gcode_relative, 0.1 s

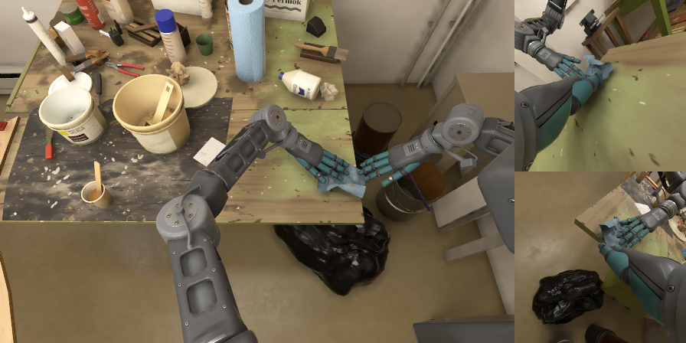R 477 -209 808, -2 -23 -97, 10 97 -23, 30, tips 56 104 74, 27 143 97, 5 155 100, -18 144 98. L 548 32 770, 1 -19 -98, 52 84 -16, 30, tips 56 -104 74, 27 -144 97, 4 -154 101, -18 -147 96. Base. Camera 145 215 1587, 46 -3 -89, -13 -99 -4

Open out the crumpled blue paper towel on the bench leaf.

T1 G91 G1 X0.0 Y0.0 Z0.0 A0.0 B0.0 C0.0 S28.2
T2 G91 G1 X0.0 Y0.0 Z0.0 A0.0 B0.0 C0.0 S14.6
T2 M100 (index) 0.9 -0.5 -1.0
T2 M100 (middle) 0.7 0.7 1.2
